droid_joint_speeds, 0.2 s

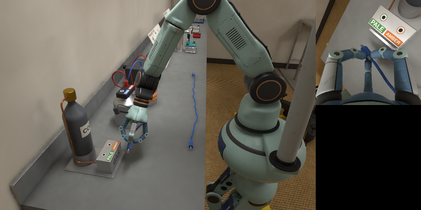R joints -5 31 119 70 31 25, 457 164 936, 15 51 -85, 17 -86 -48, 13, tips 0 -14 131, 14 7 133, -13 7 132. Torso joints 316. Base. Camera 228 778 1516, 16 -83 -53, -98 -20 1

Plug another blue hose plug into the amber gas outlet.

[-0.17, -0.14, -0.05, -0.40, -0.40, 0.00, 1.00, 0.000, 0.000, 0.000, 0.000, 0.000, 0.000, 0.000, 0.000, 0.000, 0.000, 0.000, 0.000, 0.00]
